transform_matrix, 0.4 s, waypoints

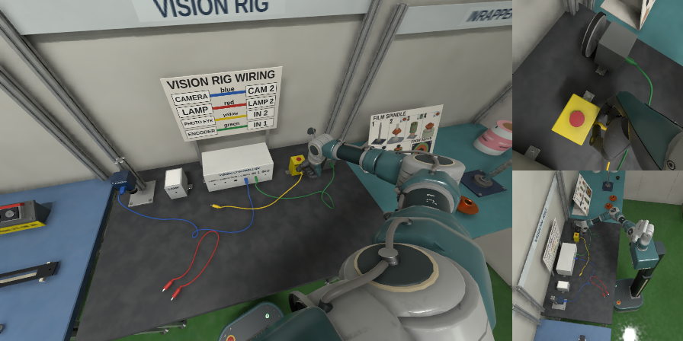R 509 -476 38, 33 49 -80, -20 -80 -57, 0, tips 18 36 106, 18 56 109, 7 45 63, -10 43 56, -22 42 51. Base. Camera 120 -43 712, 57 -30 -77, -47 -88 0
matrix: 0.923 -0.195 0.333 0.509 -0.347 -0.798 0.494 -0.476 0.169 -0.571 -0.804 0.038; gripper: 0.000; thumb: 0.018 0.036 0.106; index: 0.018 0.056 0.109; middle: 0.007 0.045 0.063; ring: -0.010 0.043 0.056; little: -0.022 0.042 0.051
base: 0.000 0.000 0.000

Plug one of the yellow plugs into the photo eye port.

matrix: 0.920 -0.200 0.336 0.507 -0.352 -0.796 0.492 -0.475 0.170 -0.571 -0.803 0.039; thumb: 0.020 0.048 0.100; index: 0.021 0.043 0.101; middle: 0.007 0.045 0.064; ring: -0.010 0.043 0.057
